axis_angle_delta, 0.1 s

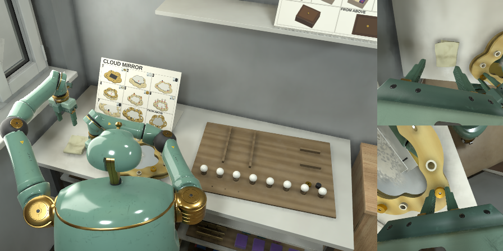R 525 112 50, 0 0 -100, -79 61 0, 24. L 675 269 141, 0 -1 -100, -46 -89 0, 70. Base. Camera -585 -162 1163, 76 -7 -65, -7 -100 2

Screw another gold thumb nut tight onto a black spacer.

right position: 0.0 -0.1 -0.1; rotation: 0.13 0.01 -0.99 0.4; gripper: 3.5
left position: 0.0 0.0 0.0
base: 0.0 0.0 0.0
